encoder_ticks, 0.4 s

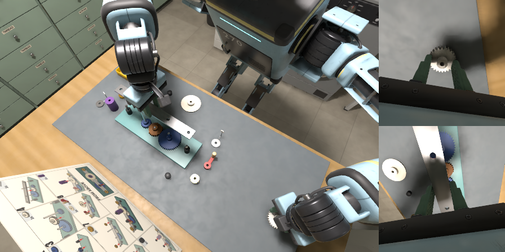R joints 150 4 -115 69 -54 82 136, 565 -13 165, 0 0 -100, 99 16 0, 31. L joints 137 67 -112 89 -83 83 -5, 520 466 34, 0 -1 -100, 43 90 -1, 40. Torso joints 361. Base. Camera 713 291 676, -32 -32 -89, -70 72 0
3756,2098,735,2831,1432,2983,3597,31,3602,2811,776,3066,1101,2998,1996,40,361,0,0,2048

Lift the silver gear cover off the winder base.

3776,2162,700,3072,1401,2856,3724,21,3602,2811,776,3064,1101,2997,1995,40,361,0,0,2048
